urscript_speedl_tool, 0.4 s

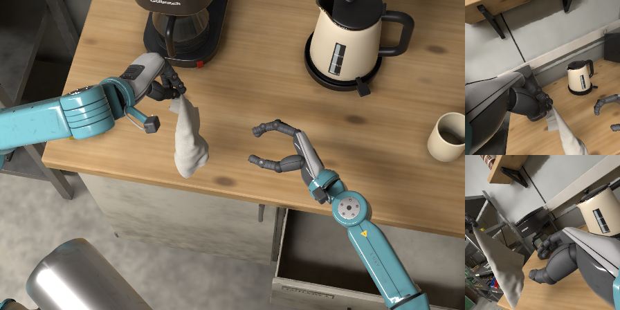R 19 1253 542, -97 18 19, 17 -9 98, 40, tips 15 20 125, 24 74 125, 7 75 125. L -130 1091 578, 40 91 9, -18 17 -97, 0, tips 18 -45 124, 27 -52 126, 5 -39 120. Camera 2344, -2 92 38, 100 2 0

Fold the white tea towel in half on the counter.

speedl(in_tool([0.000, 0.000, 0.000, 0.00, 0.00, 0.00]), a=5) # right
rq_move(150) # right
set_thumb([0.000, 0.000, 0.000]) # right
set_index([0.000, 0.000, 0.000]) # right
set_middle([0.000, 0.000, 0.000]) # right
speedl(in_tool([0.000, 0.000, 0.000, 0.00, 0.00, 0.00]), a=5) # left
rq_move(255) # left
set_thumb([0.000, 0.000, 0.000]) # left
set_index([0.000, 0.000, 0.000]) # left
set_middle([0.000, 0.000, 0.000]) # left
